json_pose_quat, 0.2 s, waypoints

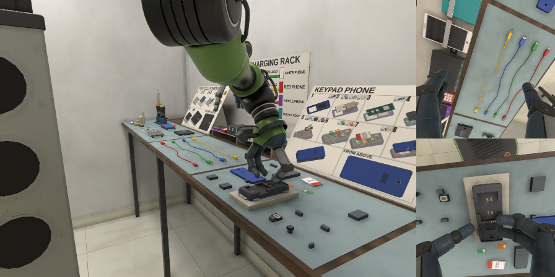R 362 -144 49, 0 0 -100, 27 96 0, 34, tips 0 -26 130, 12 25 131, -12 25 131. L 638 239 186, 0 0 -100, -100 0 0, 126, tips 0 75 145, 12 -74 147, -12 -74 147. Base. Camera -132 -477 280, 66 72 -21, 74 -68 -2
{"right": {"position": [0.362, -0.144, 0.049], "rotation": [0.001, -0.137, -0.991, -0.001], "gripper": 0.034, "thumb": [0.000, -0.026, 0.130], "index": [0.012, 0.025, 0.131], "middle": [-0.012, 0.025, 0.131]}, "left": {"position": [0.638, 0.239, 0.186], "rotation": [0.001, 0.707, -0.707, -0.001], "gripper": 0.126, "thumb": [0.000, 0.075, 0.145], "index": [0.012, -0.074, 0.147], "middle": [-0.012, -0.074, 0.147]}, "base": [0.000, 0.000, 0.000]}

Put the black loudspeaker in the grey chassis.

{"right": {"position": [0.338, -0.170, 0.059], "rotation": [0.002, -0.135, -0.991, -0.002], "gripper": 0.022, "thumb": [0.000, -0.020, 0.128], "index": [0.012, 0.019, 0.130], "middle": [-0.012, 0.020, 0.130]}, "left": {"position": [0.637, 0.239, 0.186]}}
